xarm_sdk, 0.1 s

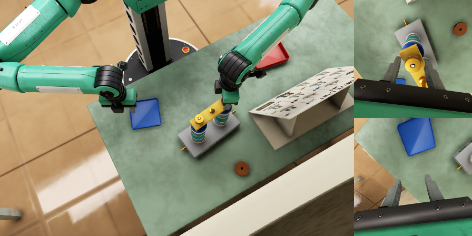R 429 -337 240, -1 0 -100, 52 85 0, 47. L 583 -22 250, 0 0 -100, 87 -49 0, 48. Base. Camera 875 -342 1155, -33 15 -93, 51 86 -5
right.set_servo_cartesian([428.9, -337.1, 240.5, -179.9, -0.5, 148.6])
right.set_gripper_position(367)
left.set_servo_cartesian([582.9, -22.4, 249.5, -179.8, 0.1, 60.6])
left.set_gripper_position(374)
base.move(0.0, 0.0, 0.0)

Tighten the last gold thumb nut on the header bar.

right.set_servo_cartesian([428.9, -337.0, 240.5, -179.9, -0.5, 148.6])
left.set_servo_cartesian([583.2, -21.6, 249.6, -179.8, 0.0, 76.1])
base.move(-0.1, 0.0, 0.0)
